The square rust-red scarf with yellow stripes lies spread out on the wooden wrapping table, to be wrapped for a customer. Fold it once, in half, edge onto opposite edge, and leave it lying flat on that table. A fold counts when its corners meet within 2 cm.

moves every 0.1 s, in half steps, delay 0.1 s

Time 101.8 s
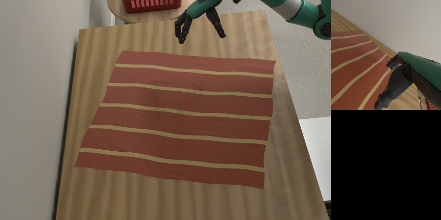C544 R508784633500600500400500495119t521486652i530630654m506630655

hold
R490502507500504500500t500506501i500494501m500494500
R473504516500512500500t500511501i500489501m500488500
R452508527500520500500t500511501i500488501m500488500
R434512536500528500500t500512500i500489500m500488500
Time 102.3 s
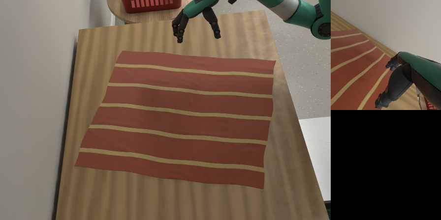C544 R503785636500600500400500501106t522495653i530620655m506622655

R425514543500534500500t500512500i500489500m500488500
R423516545500536502500t500512500i500490500m500488500
R423518545502534502500t500513500i500490500m500488500
R421520545502534502500t500511500i500489500m500488500
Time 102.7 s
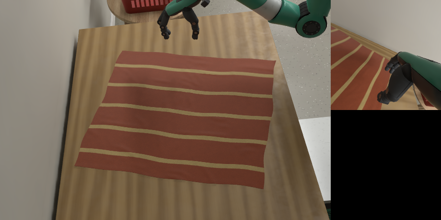C544 R487789645501600499404501526078t521509653i530607655m506607655

R423522543502536502500t500504500i500495500m500499500
R425524543502536502500t500508499i500495499m500497499
R425526543502534502500t500499500i500498500m500497500
R423530543502534502500t500503500i500496500
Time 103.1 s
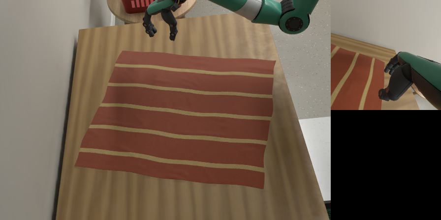C544 R470794655501600499414502551061t521519653i530599654m506601654

R425532543502534502500t500504500i500496500m500499500
R427532543502534504500t501519498i500488499m500496499
R427534543502534504500t500501500i500499500m500499500
R426536541502536502500i500503500
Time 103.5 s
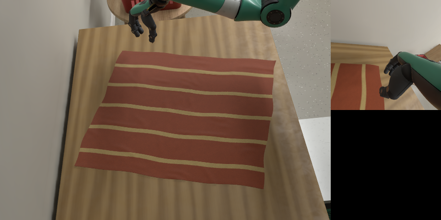C544 R454801664501600499430501571045t522528652i530590654m506596654

R438532534502530502500
R453522525502522504500
R473514516502514504500
R488506507
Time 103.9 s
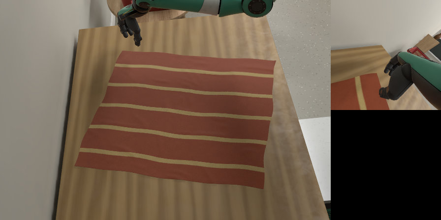C544 R441807671501600500446501584055t521521653i530596654m506596654

hold
R500500500500500500500
R502500500
hold
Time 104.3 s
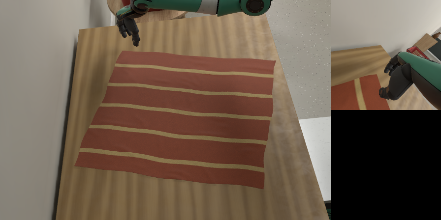C544 R441808672500600500447500585055t521521653i530596654m506596654

R490514501500502500500
R474536502500504500500
R466550502500506500500
R464552504500506502500
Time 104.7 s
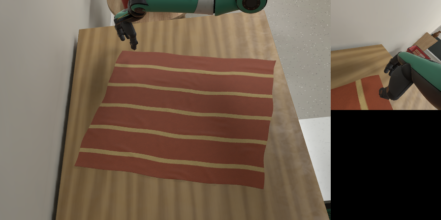C544 R437813672501600500449501586055t521521653i530596654m506596654

R474544502500504502500
R488534501
R498526500
R500522500
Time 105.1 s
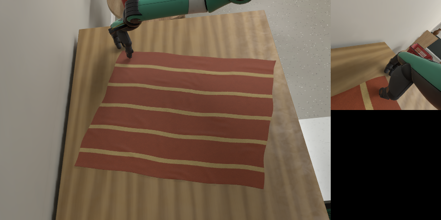C544 R433822672501600500451501587055t521521653i530596654m506596654

R500514500
hold
R504514498
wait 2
R504510498t502501501i501502501
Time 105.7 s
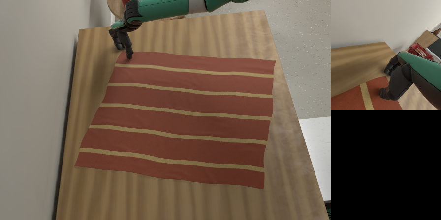C544 R432823673500600500451500587055t520520653i529595654m506596654

R506506496i501501501
R506504494t501502500
R506504494t501506499i500496499m500498499
R506504494t501510499i500492499m500496500
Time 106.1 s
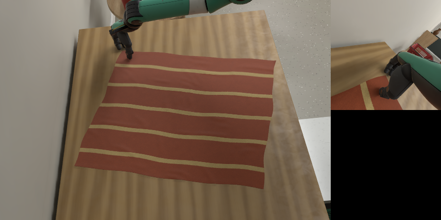C544 R433823672500600500451500587054t521521654i530596655m506596654

R505504492t501511498i500491498m500495499
R504504494t500510499i500493500m500496500
R504502494t500509499i500495500m500496500
R504502494i500496500m500496500
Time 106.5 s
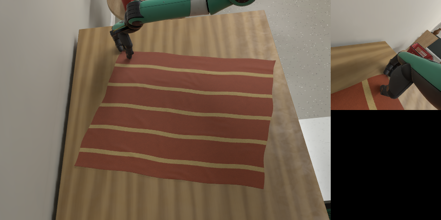C544 R434823671500600500451500587039t522531652i530588653m506591654

R504502494t500505499i500494499m500495500
R504502494t500503500
R504502494t500504500i500495500m500496500
R504502494t500502500i500498500
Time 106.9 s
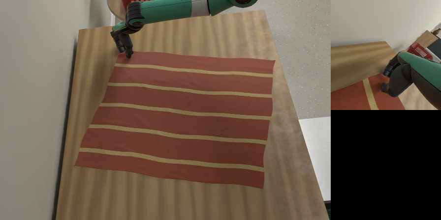C544 R434823670500600500451500587027t522537651i530583653m506587654

R506502494t500504499i500496499m500496499
R506502494t500505499i500495499m500496499
R504500494
R502500496m500498500
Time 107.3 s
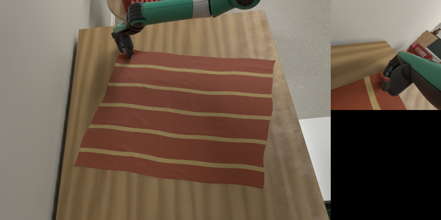C544 R435823668500600500451500587017t522542651i530578653m506582653

R502500496t500502500i500498500m500498500
R502500496498502498500t500502500i500498500
R504498496m500498500
R502500498500500500500t500502500i500498500m500498500
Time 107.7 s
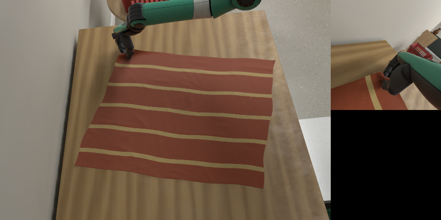C544 R435823667500600500451500587012t522545651i530576653m506579653

R500500498t500502500i500498500m500498500
Rt500502500i500498500m500498500
Rt500502500i500498500m500498500
Rt500502499i500498500m500498500
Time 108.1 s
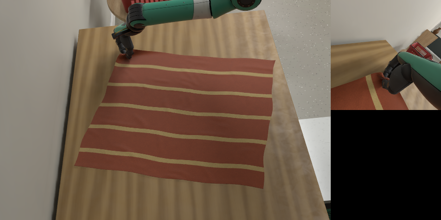C544 R436823667500600499451501587007t523548651i530573653m506577653

Rt500502499i500498500m500498500
Rt500502500i500498500m500498500
hold
Ri500498500
Rt500502499m500498500
Rt500503499i500497499
Rm500498500
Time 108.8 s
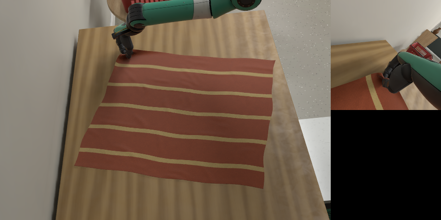C544 R436823667500600499451501587000t523551650i530570653m506573653

hold
R504494500500498500500
R512482497498494500500
R524466497496488500500
R536452494494482502500
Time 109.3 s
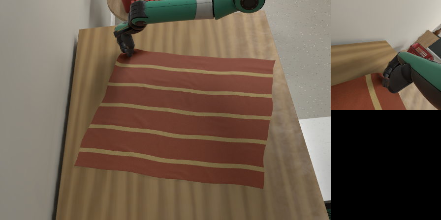C544 R437821666500600499449501586000t523551650i530570653m506572653

R550442491492478502500
R561434488492474500500
R571430488490472501500
R577432485490470503500
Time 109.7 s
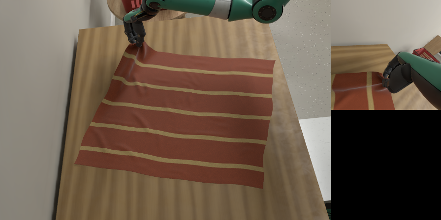C544 R449807664499600493434504575000t523551650i530570653m506572653

R581438483490468501500
R585446483490470501500
R589452482490470501500
R593458482490470501500
